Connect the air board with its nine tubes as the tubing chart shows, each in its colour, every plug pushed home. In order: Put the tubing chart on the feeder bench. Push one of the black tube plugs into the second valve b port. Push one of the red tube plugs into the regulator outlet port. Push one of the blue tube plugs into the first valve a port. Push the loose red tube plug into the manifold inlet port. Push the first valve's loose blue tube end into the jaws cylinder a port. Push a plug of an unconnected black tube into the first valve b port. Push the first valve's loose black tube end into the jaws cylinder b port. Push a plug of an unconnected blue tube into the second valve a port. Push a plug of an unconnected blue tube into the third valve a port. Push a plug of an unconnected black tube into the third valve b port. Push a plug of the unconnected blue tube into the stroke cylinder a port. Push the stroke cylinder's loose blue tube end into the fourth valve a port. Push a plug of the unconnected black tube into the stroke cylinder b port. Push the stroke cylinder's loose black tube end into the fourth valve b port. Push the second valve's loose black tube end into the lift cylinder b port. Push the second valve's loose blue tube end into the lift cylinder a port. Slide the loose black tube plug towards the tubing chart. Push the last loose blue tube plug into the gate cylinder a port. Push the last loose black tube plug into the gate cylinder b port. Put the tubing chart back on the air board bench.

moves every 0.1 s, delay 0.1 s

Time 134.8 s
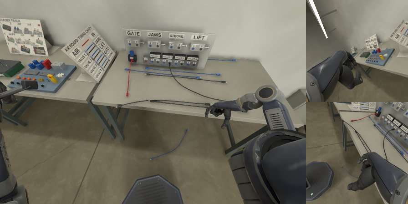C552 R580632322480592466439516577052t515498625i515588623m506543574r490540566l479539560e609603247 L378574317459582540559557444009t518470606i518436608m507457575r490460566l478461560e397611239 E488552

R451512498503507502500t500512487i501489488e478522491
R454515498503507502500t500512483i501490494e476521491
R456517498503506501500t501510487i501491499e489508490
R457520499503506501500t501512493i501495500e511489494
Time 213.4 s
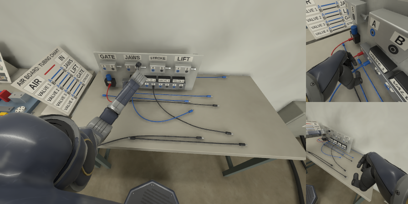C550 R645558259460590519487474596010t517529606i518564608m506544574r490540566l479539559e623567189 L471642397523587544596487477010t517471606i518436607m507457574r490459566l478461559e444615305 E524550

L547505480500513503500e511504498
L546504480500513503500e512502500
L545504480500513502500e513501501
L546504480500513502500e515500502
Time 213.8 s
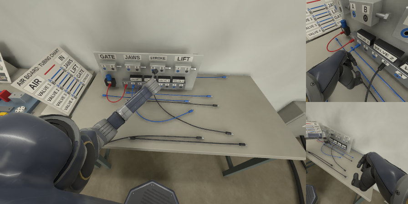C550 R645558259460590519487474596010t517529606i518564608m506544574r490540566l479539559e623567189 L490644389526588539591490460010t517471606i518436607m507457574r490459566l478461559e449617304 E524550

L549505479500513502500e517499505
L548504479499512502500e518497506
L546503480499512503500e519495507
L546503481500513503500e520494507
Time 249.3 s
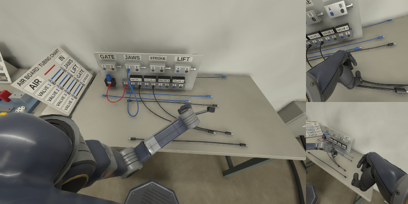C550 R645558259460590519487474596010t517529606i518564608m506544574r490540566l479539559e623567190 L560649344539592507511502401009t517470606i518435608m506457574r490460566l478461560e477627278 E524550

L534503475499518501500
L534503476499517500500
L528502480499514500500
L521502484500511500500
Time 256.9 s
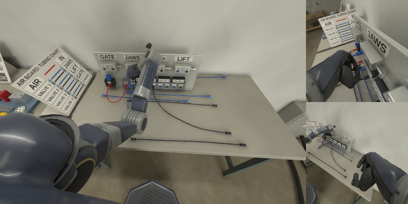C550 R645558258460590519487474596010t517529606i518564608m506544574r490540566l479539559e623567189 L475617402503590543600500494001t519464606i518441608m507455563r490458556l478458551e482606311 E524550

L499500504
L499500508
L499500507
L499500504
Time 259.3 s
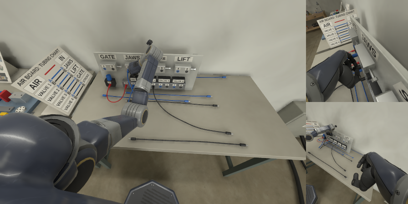C550 R645558259460590519487474596010t517529606i518564608m506544574r490540566l479539559e623567190 L476616409502591541600500495001t517463606i518440608m507455563r490458556l478458551e483600316 E524550

L500495508
L500496508
L499497507
L500498506
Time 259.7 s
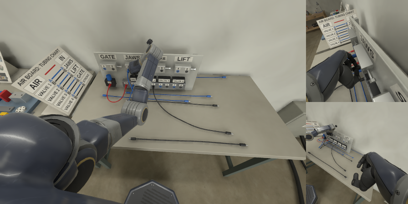C550 R645558259460590519487474596010t517529606i518564608m506544574r490540566l479539559e623567190 L476616410502591541600500495001t515463606i518440609m507455563r490458556l478458551e483599318 E524550

L501499505
L502498506
L502497506
L501496506t506480487i505522484r500499500
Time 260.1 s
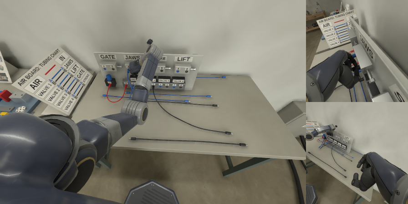C550 R645558259460590519487474596010t517529606i518564608m506544574r490540566l479539559e624567190 L477616411502591541600500495001t515463606i518440609m507455563r490458556l478458551e483598318 E524550

L500496505
L499497501
L498499496
L498499496
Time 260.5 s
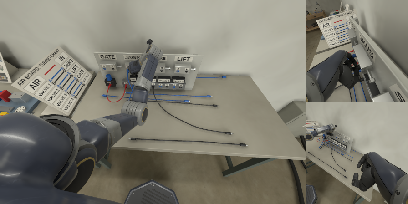C550 R645558259460590519487474596010t517529606i518564608m506544574r490540566l479539559e623567190 L476616411502591542600500495001t515463606i518440609m507455563r490457556l478458551e483599317 E524550

Lt504479485
hold
hold
Lt502484490i503517489
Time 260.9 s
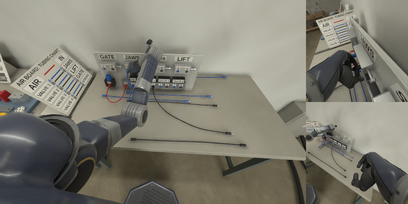C550 R645558258460590519487474596010t517529606i518564608m506544574r490540566l479539559e623567189 L476616409503591542600500494001t517464606i518441609m507455563r490457556l478458551e483600316 E524550

Lt501494497i501506497
Lt500501500i500499500
Lt500502500i499498500
Lt500504500i499497499
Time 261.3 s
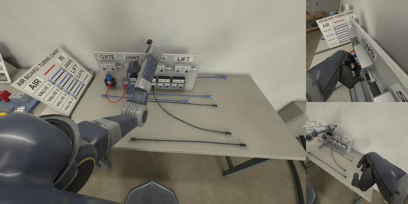C550 R645558258460590519487474596010t517529606i518564608m506544574r490540566l479539559e623567189 L476616409502591542600500494003t517465607i519439609m507455563r490457556l478458551e483600316 E524550

Lt500504500i500496499
Lt500505501i499496499m500501505r500501502l500501501
Lt501503500i500498500m500500506r500502506l501502505
Lm500500506r500501504l500501504
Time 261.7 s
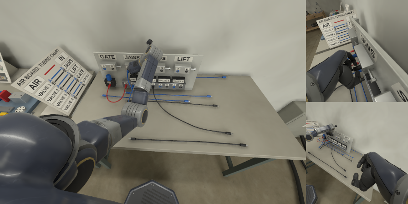C550 R645558258460590519487474596010t517529606i518564608m506544574r490540566l479539559e623567189 L476616409502591542600500494009t517469607i518435608m507455565r490458557l478459552e483600316 E524550

L498500499i500501500m500500506r500501503l500501503
L498498498r500500502l500500502
L498488494m500501504
L496478490r500500502
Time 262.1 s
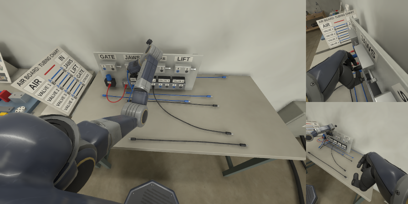C550 R645558258460590519487474596010t517529606i518564608m506544574r490540566l479539559e623567189 L476615409502591542600500494010t518470606i518436608m507456572r490459562l478460556e483600316 E524550

L485472487501498500500r500500502l500500502
L473472486501496500500
L460479488501495500500r500500502
L450485490501494500500l501500501
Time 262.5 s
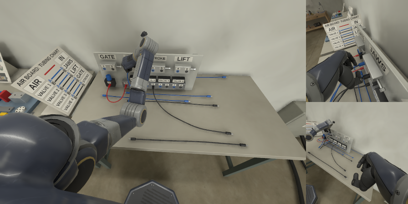C550 R645558258460590519487474596010t517529606i518564608m506544574r490540566l479539559e623567189 L468603403501590543600500498009t518470606i518436608m507456574r490459564l478460558e481601316 E524550

L446487491501494500500
L446487492502494500500r500501501
L448487491502493500500
L450488490501493501500
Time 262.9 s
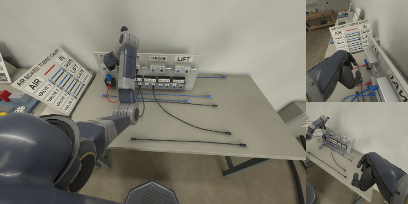C550 R645558258460590519487474596010t517529606i518564608m506544574r490540566l479539559e623567189 L444597400497589545600500507009t518470606i518436608m507456574r490459566l479460559e474602318 E524550

L449488491501494501500
L448488492502494500500e477496506
L447488491502493500500
L446488490502493501500
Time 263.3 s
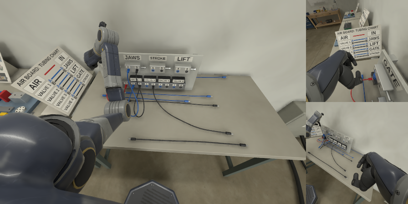C550 R645558258460590519487474596010t517529606i518564608m506544574r490540566l479539559e623567189 L422592396492588547599500517009t518470606i518436608m507456574r490460566l479460559e465601320 E524550

L446488490502494501500
L447488490502494500500
L448489490502493500500
L450489491502494501500
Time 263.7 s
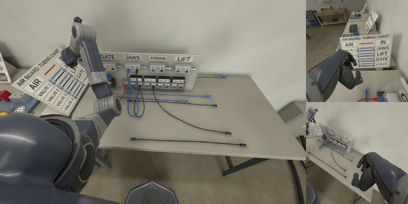C550 R645558259460590519487474596010t517529606i518564608m506544574r490540566l479539559e623567189 L401587392488587548597500526009t518470606i518436608m507456574r490460566l479460559e455598323 E524550

L458492493501495501500
L469493495501496501500
L483496496
L495499498500499500500
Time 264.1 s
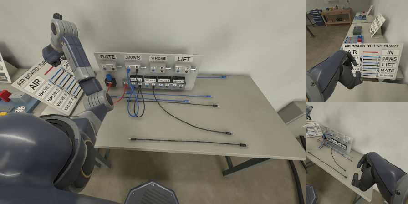C550 R645558259460590519487474596010t517529606i518564608m506544574r490540566l479539559e624567189 L382583390483586548594500533009t518470606i518436608m507456574r490460566l479460559e447593325 E524550

hold
L500499499
E502500
E519500
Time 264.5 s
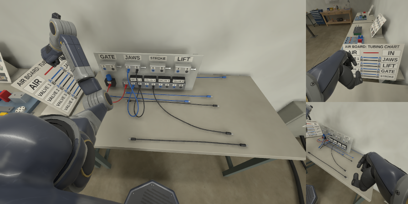C550 R645558259460590519487474596010t517529606i518564608m506544574r490540566l479539559e623567189 L381583390483586548594500534009t518470606i518436608m507456574r490460566l479460559e446592325 E524550

E548500
E576500
E589500
E580500
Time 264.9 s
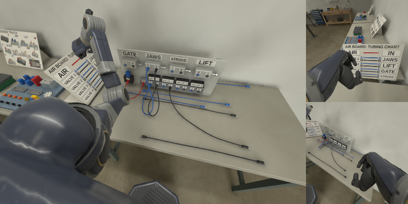C550 R649558227465590527509474596010t517529606i518564608m506544574r490540566l479539559e612567164 L419583412493586551599500513009t518470606i518436608m507456574r490460566l479460559e469592335 E537550

E552500
hold
hold
hold
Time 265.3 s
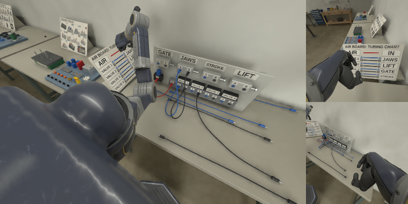C550 R645558193472590535530474592010t517529606i518564608m506544574r490540566l479539559e595567140 L463583426505586551599500490009t518470606i518436608m507456574r490460566l479460559e494592339 E550550

hold
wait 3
B505495495
B513487486
B521478476
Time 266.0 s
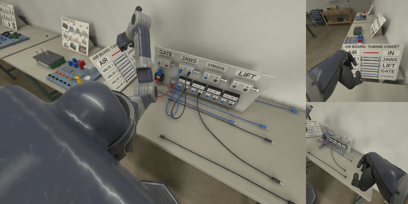C550 R645558193472590535531474592010t517529606i518564608m506544574r490540566l479539559e596567140 L464583426506586551599500489009t518470606i518436608m507456574r490460566l479460559e496592339 E550550

B527469468
B533462461
B538458456
B540455452
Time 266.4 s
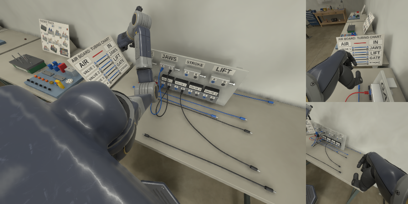C550 R645558192472590534531474592010t517529606i518564608m506544574r490540566l479539559e596567139 L465583426506586551599500489009t518470606i518436608m507456574r490460566l479460559e496592339 E550550

B540453451
B539455453
B536458457
B532463462
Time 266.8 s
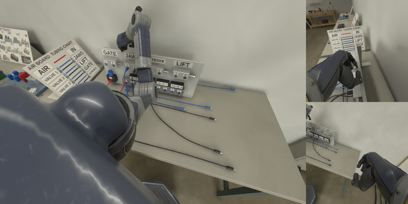C550 R644558192472590535531474592010t517529606i518564608m506544574r490540566l479539559e594567139 L464583426505586551599500489009t518470606i518436608m507456574r490460566l479460559e494592339 E550550

B527470468
B520479476
B512487486
B505495494
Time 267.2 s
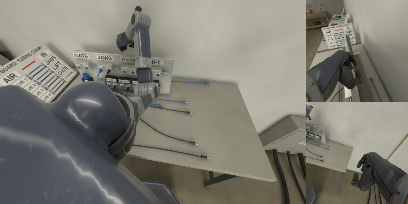C550 R644559193472589535531474592010t517529606i518564608m506544574r490540566l479539559e592567140 L463583426505586551599501489009t518470606i518436608m507456574r490460566l479460559e492593340 E550550

B507497494
B515493487
B526487478
B535483471
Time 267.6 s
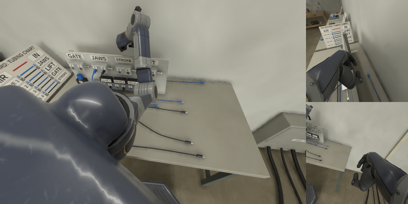C550 R644557193473590535530474592010t517529606i518564608m506544574r490540566l479539559e597567140 L464583426506586551599500489009t518470606i518436608m507456574r490460566l479460559e498592340 E550550

B542479465
B547475460
B550473456
B550473455
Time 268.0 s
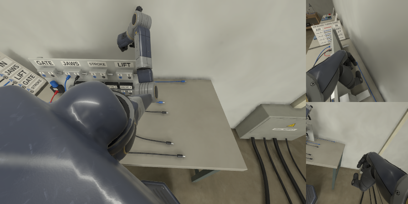C550 R645559193472590534531474592010t517529606i518564608m506544574r490540566l479539559e595567139 L465584426505586551599500489009t518470606i518436608m507456574r490460566l479460559e494592339 E550550

B550474456
B548475458
B544477462
B538481467
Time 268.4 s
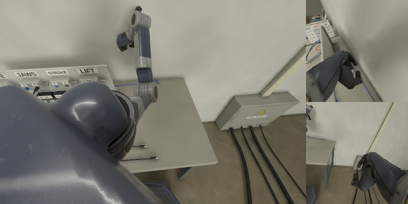C550 R644558192472590535531474592010t517529606i518564608m506544574r490540566l479539559e596567139 L464583426505586551599500489009t518470606i518436608m507456574r490460566l479460559e499592340 E550550

B530485473
B521489481
B512494490
hold
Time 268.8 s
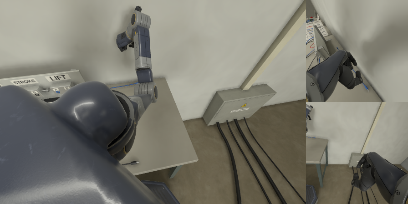C550 R644559192472589535531474592010t517529606i518564608m506544574r490540566l479539559e592567139 L463583426505586551599501489009t518470606i518436608m507456574r490460566l479460559e492592339 E550550

hold
hold
hold
hold
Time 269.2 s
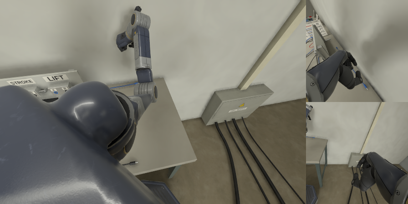C550 R644558192472590535531474592010t517529606i518564608m506544574r490540566l479539559e595567140 L464583426505586551599500489009t518470606i518436608m507456574r490460566l479460559e495593339 E550550

hold
hold
hold
hold
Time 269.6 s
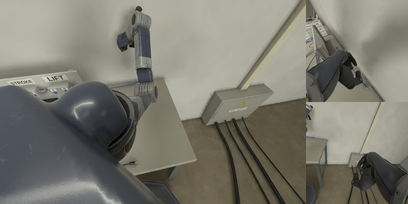C550 R644559193472590535531474592010t517529606i518564608m506544574r490540566l479539559e594567140 L464583426505586551599500489009t518470606i518436608m507456574r490460566l479460559e494592339 E550550

hold
L498513501
L496528502
L494539502
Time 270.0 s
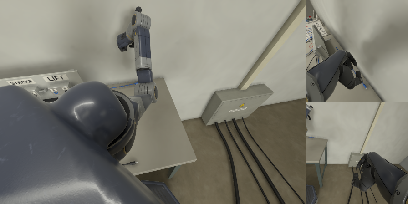C550 R644558193472590535531474592010t517529606i518564608m506544574r490540566l479539559e595567140 L464585426505586551599500489009t518470606i518436608m507456574r490460566l479460559e494594339 E550550

L493544501
L493549502
L492551503
L493552504
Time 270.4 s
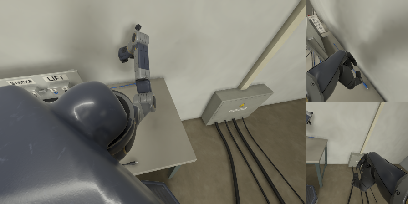C550 R644558193472590535531474592010t517529606i518564608m506544574r490540566l479539559e595567140 L462605427505586551599500489009t518470606i518436608m507456574r490460566l479460559e492604332 E550550

L494552504
L494552503501501500500
L494551502
L493549502
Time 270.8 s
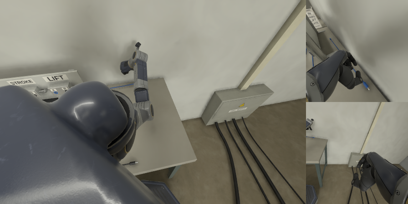C550 R644558193472590535531474592010t517529606i518564608m506544574r490540566l479539559e595567140 L459629429506586551599500489009t518470606i518436608m507456574r490460566l479460559e490611326 E550550

L493546502
L494539502
L496529502
L498515500
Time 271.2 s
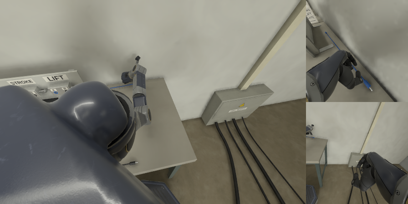C550 R644558193472590535531474592010t517529606i518564608m506544574r490540566l479539559e595567140 L456649431506586551599500488009t518470606i518436608m507456574r490460566l479460559e487614323 E550550

hold
L499499499
hold
L499501501
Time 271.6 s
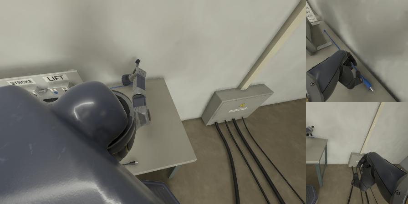C550 R644558193472590535531474592010t517529606i518564608m506544574r490540566l479539559e595567140 L456653431506586551599500488009t518470606i518436608m507456574r490460566l479460559e486614323 E550550

L499509506
L500518511
L500519512500500499500
L500516510
